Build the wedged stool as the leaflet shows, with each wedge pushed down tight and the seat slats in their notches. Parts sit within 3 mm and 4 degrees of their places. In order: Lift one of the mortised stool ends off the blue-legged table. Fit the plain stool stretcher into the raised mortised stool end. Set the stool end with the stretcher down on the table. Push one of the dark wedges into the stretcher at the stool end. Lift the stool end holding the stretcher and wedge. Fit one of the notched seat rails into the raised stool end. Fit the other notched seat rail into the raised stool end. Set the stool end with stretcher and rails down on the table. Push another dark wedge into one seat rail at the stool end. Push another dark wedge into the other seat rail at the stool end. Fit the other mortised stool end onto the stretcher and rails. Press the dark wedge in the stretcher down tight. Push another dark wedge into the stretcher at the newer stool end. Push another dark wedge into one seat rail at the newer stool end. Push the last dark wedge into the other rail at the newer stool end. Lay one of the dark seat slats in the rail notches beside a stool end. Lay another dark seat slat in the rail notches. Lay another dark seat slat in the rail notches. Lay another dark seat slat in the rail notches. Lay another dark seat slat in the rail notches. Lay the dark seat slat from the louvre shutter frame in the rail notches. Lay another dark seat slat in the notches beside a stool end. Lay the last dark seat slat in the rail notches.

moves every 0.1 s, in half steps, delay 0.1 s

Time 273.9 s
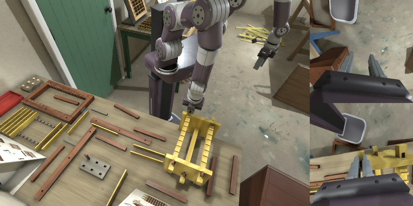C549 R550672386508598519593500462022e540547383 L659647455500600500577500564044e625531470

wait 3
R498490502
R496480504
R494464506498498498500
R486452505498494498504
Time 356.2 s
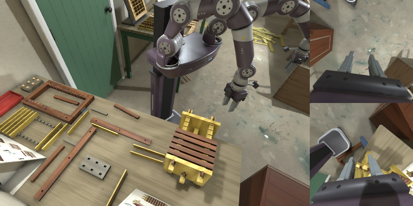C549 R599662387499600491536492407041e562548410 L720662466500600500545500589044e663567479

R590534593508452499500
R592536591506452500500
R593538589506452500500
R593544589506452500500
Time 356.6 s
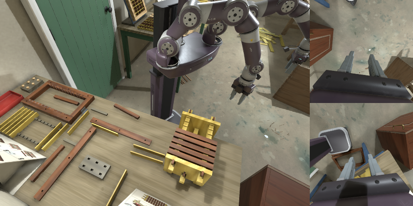C549 R619670406500600494565496424041e575557418 L721662466500600500545500589044e663567478

R591554589506452500500
R583566586506456500500
R572572578506460500500
R553560558504470498500
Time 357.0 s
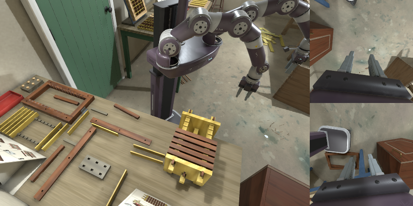C549 R637682423499600497586500449041e588573427 L721662466501600500545500589044e663567478

R533540539504480498500
R516520521
hold
hold
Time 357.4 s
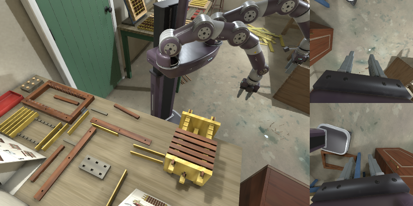C549 R644690430499600499592500460041e593585432 L721662466500600500545500589044e663567478

R498498500
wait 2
L496496498
R496498498
hold
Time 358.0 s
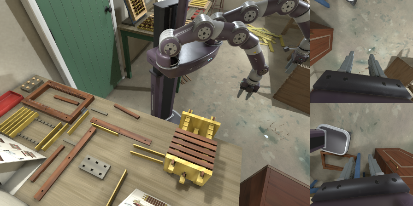C549 R644690430500600499592500460041e593585432 L721662466500600500545500589044e663567478

hold
hold
B497500497
B490501489
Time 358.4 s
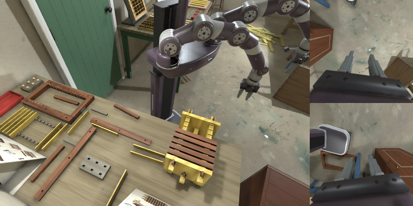C549 R644690430500600499592500460041e593585432 L721661466500600500545500589044e663567478

B479503478
B468505466
B458507455
B450508445
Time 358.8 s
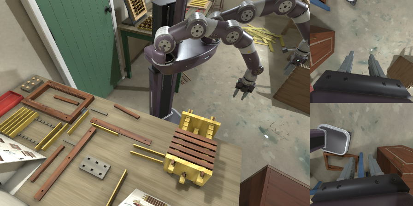C549 R635690431500600500588500453041e586585436 L715662461500600500552500586044e658566478

B443510438
B437511432
B433512428
B432513425
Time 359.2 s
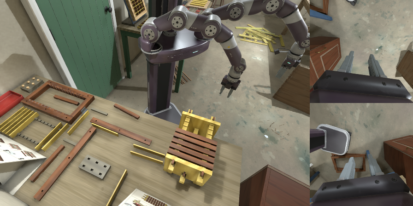C549 R614690437500600500578500437041e568585450 L697662453500600500567500575044e647566479

B432513426
B434512429
B439511433
B446509440
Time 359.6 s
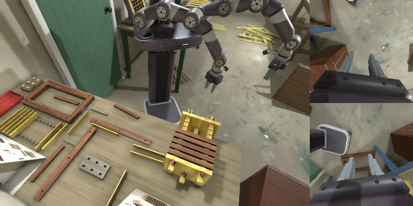C549 R592689450500600499563500422041e549585472 L677661447500600500581500559044e633567484

B453508449
B461506458
B472504469
B483502481
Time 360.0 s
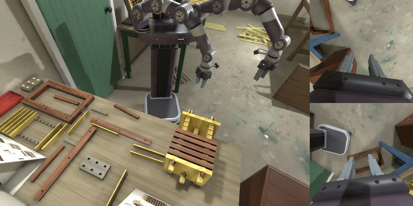C549 R579689460500600499551500414041e539585489 L662661445500600499588500547044e623567488

B493500492
B499495492
B501488484
B501480472
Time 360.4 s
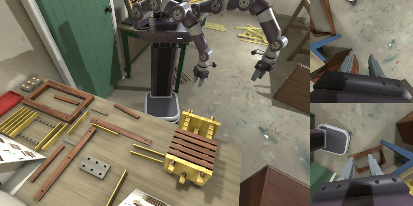C549 R575690460499600499548500412041e536585493 L658662443500600499590500544044e620567488

B500472462
B499465452
B499459443
B499454434
